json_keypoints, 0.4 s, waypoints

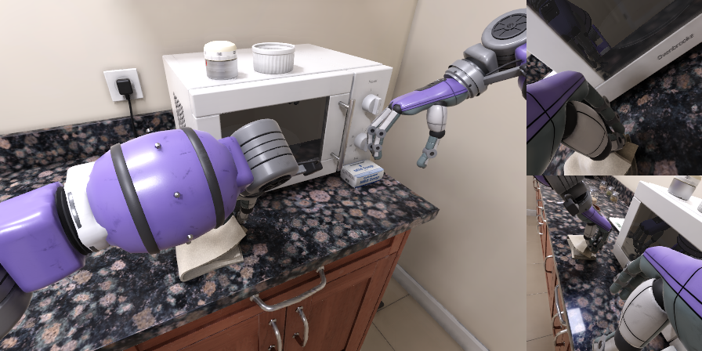R 446 -430 172, -15 23 -96, 64 77 9, 59, tips 15 9 124, 21 84 125, 4 84 126, -13 84 122. L 535 -156 58, 3 4 -100, -100 -5 -3, 0, tips 16 -43 123, 21 -56 125, 4 -57 125, -13 -52 122. Camera 170 -37 413, 75 -35 -56, -42 -91 0
{"right": {"points": [463.7, -457.6, 287.7, 420.8, -460.4, 168.9, 471.2, -399.5, 175.7], "thumb": [14.8, 9.5, 124.4], "index": [21.1, 84.0, 125.3], "middle": [3.8, 83.6, 125.6], "ring": [-12.6, 83.9, 121.7]}, "left": {"points": [531.4, -160.6, 177.6, 525.3, -156.5, 57.5, 545.2, -155.4, 58.1], "thumb": [16.3, -42.9, 122.7], "index": [21.1, -56.0, 125.0], "middle": [4.1, -57.0, 125.0], "ring": [-12.9, -52.2, 122.1]}}

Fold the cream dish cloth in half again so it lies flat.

{"right": {"points": [463.7, -457.6, 287.6, 420.8, -460.5, 168.8, 471.2, -399.5, 175.6], "thumb": [14.9, 10.4, 124.4], "index": [21.1, 83.2, 125.3], "middle": [3.8, 83.5, 125.6], "ring": [-12.6, 83.8, 121.7]}, "left": {"points": [530.4, -148.2, 185.5, 525.3, -151.1, 65.2, 545.3, -150.0, 66.0], "thumb": [16.5, -50.1, 120.0], "index": [20.5, -50.0, 122.8], "middle": [4.3, -52.4, 123.0], "ring": [-12.9, -52.4, 122.0]}}
